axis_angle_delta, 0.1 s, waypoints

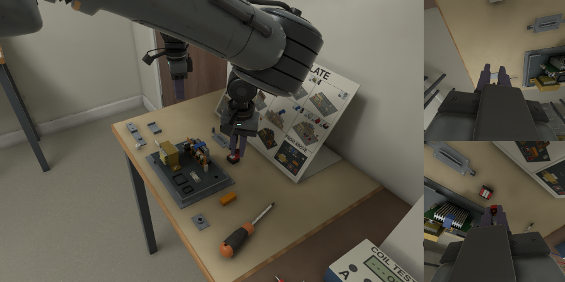R 464 -75 69, 0 0 -100, 68 -74 0, 13. L 441 214 118, 0 -1 -100, -36 -93 1, 20. Base. Camera 47 -577 630, 43 65 -63, 84 -55 0

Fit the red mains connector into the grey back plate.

right position: -3.7 -1.4 0.3; rotation: -0.02 0.04 -1.00 11.4; gripper: 0.8
left position: 0.0 0.0 0.0
base: 0.0 0.0 0.0
